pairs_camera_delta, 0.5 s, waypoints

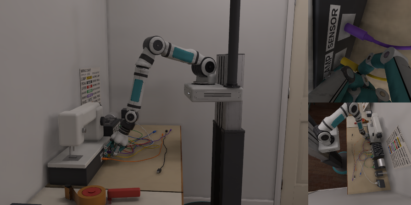R -239 298 1503, -47 88 7, 68 41 -61, 23, tips 0 24 113, 9 -1 131, -16 -18 82, -5 8 131, -25 -10 145. Base. Camera 561, 0 -99 -15

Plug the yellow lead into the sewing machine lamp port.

position x=-13 y=-3 z=+0 rotation rx=-1.1 ry=-10.2 rz=+12.6 grip=-14 thumb thumb_x=+0 thumb_y=+4 thumb_z=-7 index index_x=-8 index_y=+1 index_z=-5 middle middle_x=+3 middle_y=+1 middle_z=+11 ring ring_x=+4 ring_y=-6 ring_z=-6 little little_x=-5 little_y=-5 little_z=+3 | base forward=+0 left=+0 turn_left=+0.0
